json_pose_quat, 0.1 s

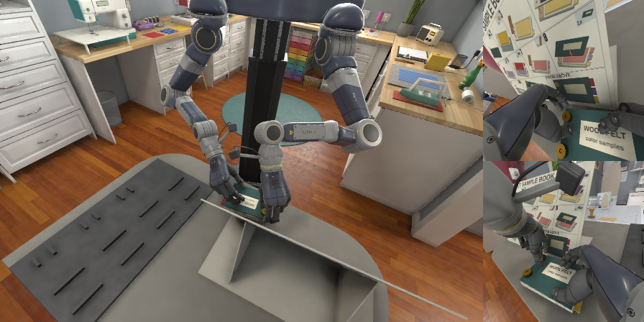R 442 -25 42, 13 70 -70, 99 -5 13, 45, tips 16 17 124, 24 77 125, 6 79 126, -10 40 66, -21 39 59. L 500 58 42, 0 0 -100, -93 -38 0, 34, tips 15 -22 124, 24 -71 126, 6 -71 125, -10 -40 66, -21 -39 60. Base. Camera 883 -3 597, -73 -5 -69, -14 99 7
{"right": {"position": [0.442, -0.025, 0.042], "rotation": [0.218, -0.652, -0.652, -0.320], "gripper": 0.045, "thumb": [0.016, 0.017, 0.124], "index": [0.024, 0.077, 0.125], "middle": [0.006, 0.079, 0.126], "ring": [-0.010, 0.040, 0.066], "little": [-0.021, 0.039, 0.059]}, "left": {"position": [0.500, 0.058, 0.042], "rotation": [0.001, 0.829, -0.559, 0.000], "gripper": 0.034, "thumb": [0.015, -0.022, 0.124], "index": [0.024, -0.071, 0.126], "middle": [0.006, -0.071, 0.125], "ring": [-0.010, -0.040, 0.066], "little": [-0.021, -0.039, 0.060]}, "base": [0.000, 0.000, 0.000]}

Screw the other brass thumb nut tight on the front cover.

{"right": {"position": [0.441, -0.026, 0.028], "rotation": [0.218, -0.656, -0.654, -0.307], "gripper": 0.061, "thumb": [0.006, 0.005, 0.124], "middle": [0.004, 0.087, 0.128], "ring": [-0.010, 0.041, 0.066]}, "left": {"position": [0.501, 0.058, 0.042], "rotation": [0.002, 0.829, -0.560, 0.000], "gripper": 0.033, "thumb": [0.015, -0.024, 0.124], "index": [0.024, -0.070, 0.126], "middle": [0.006, -0.069, 0.125]}}
